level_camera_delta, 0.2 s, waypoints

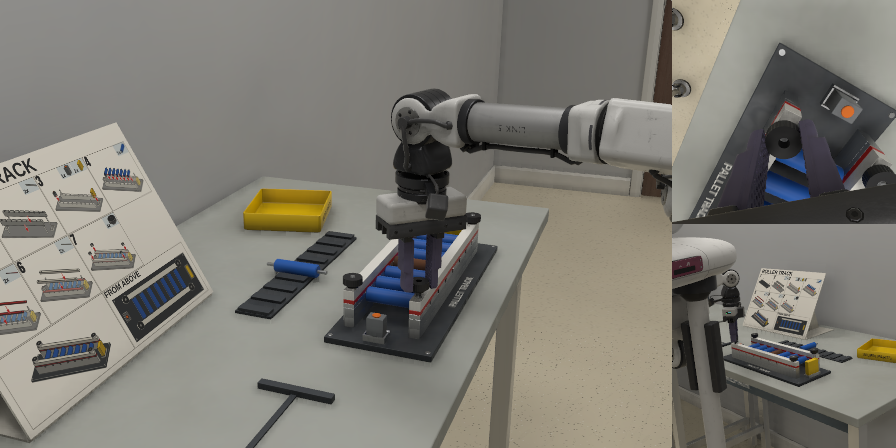R 110 442 1005, 0 100 0, -94 0 -34, 26. Base. Camera 1354, 0 34 94, 100 1 0

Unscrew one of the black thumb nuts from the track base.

R500485500500500500474 B500500500
